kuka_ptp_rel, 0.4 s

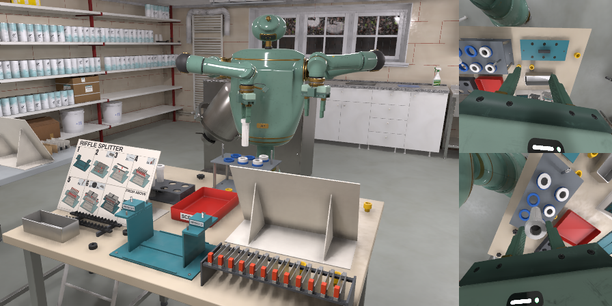R joints 100 23 -97 117 -116 100 -59, 337 -49 331, 0 -1 -100, 85 53 0, 41. L joints 111 57 -104 119 134 -106 69, 381 252 375, 0 0 -100, 42 91 0, 58. Torso joints 513. Base. Camera 2051 271 663, -94 -22 -27, -23 97 1

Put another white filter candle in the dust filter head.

R: PTP_REL {A1 -3.95, A2 -3.64, A3 -2.31, A4 -0.05, A5 -3.88, A6 -2.64, A7 5.23}
R: GRIP(34.9)
L: PTP_REL {A1 0.00, A2 0.05, A3 0.00, A4 0.03, A5 -0.01, A6 0.00, A7 -0.01}
